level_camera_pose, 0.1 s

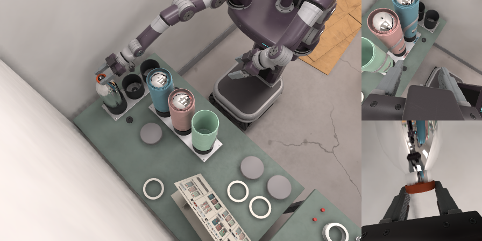R -427 1237 679, -81 34 -49, 52 0 -86, 50. L 184 1080 627, -57 79 24, 40 0 92, 72. Base. Camera 1574, -4 94 35, 100 4 0
R393809420419534451552500414050 L546770407443579524540500592072 B500500500

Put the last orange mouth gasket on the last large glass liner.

R393810420419534451552500414039
